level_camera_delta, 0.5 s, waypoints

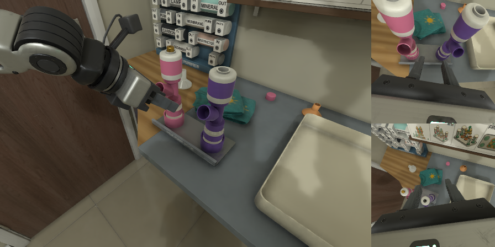R 176 -73 349, 9 81 58, 98 3 -18, 58. L -44 220 309, 57 71 41, 61 -2 -80, 42. Base. Head 15 43. Camera 393, 0 68 73, 100 0 0

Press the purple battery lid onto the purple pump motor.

R563608490496529499500 L558566507508537491500 B500500500
